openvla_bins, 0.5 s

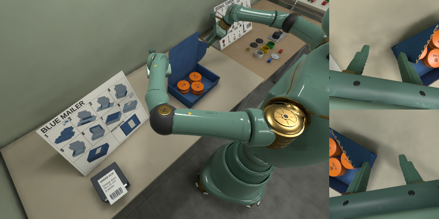R 260 -403 1087, -50 46 74, 14 -79 59, 56. L -28 -172 935, -1 7 100, 99 -12 2, 56. Base. Camera 868, 1 -55 -83

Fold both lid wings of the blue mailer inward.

128 128 128 128 128 128 130 127 128 128 128 128 128 130 128 128 128
